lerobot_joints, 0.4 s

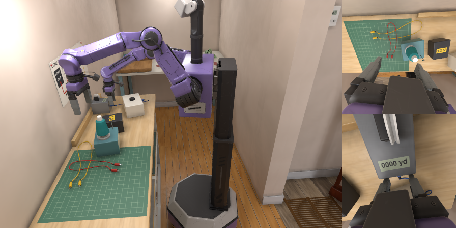R joints 115 -11 2 53 23 -72 16, 646 -140 72, 0 0 -100, 22 -98 0, 52. L joints 154 -4 -23 82 40 -90 3, 529 363 308, 0 0 -100, 0 -100 0, 94. Torso joints 757. Base. Camera -46 1185 770, 18 -85 -50, -98 -18 -5
{"right_j1.pos": 114.8, "right_j2.pos": -10.9, "right_j3.pos": 1.8, "right_j4.pos": 52.8, "right_j5.pos": 23.3, "right_j6.pos": -72.1, "right_j7.pos": 16.5, "right_grip.pos": 55, "left_j1.pos": 154.1, "left_j2.pos": -3.8, "left_j3.pos": -23.4, "left_j4.pos": 81.8, "left_j5.pos": 40.3, "left_j6.pos": -90.4, "left_j7.pos": 3.5, "left_grip.pos": 100, "t1.pos": 757.2, "forward.pos": 0.0, "left.pos": 0.0, "turn_left.pos": 0.0}

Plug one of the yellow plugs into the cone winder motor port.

{"right_j1.pos": 132.1, "right_j2.pos": -11.8, "right_j3.pos": 4.1, "right_j4.pos": 74.0, "right_j5.pos": 24.2, "right_j6.pos": -67.4, "right_j7.pos": 11.0, "right_grip.pos": 64, "left_j1.pos": 154.2, "left_j2.pos": -3.8, "left_j3.pos": -23.4, "left_j4.pos": 81.8, "left_j5.pos": 40.3, "left_j6.pos": -90.4, "left_j7.pos": 3.5, "left_grip.pos": 100, "t1.pos": 756.7, "forward.pos": 0.2, "left.pos": 0.0, "turn_left.pos": 0.0}
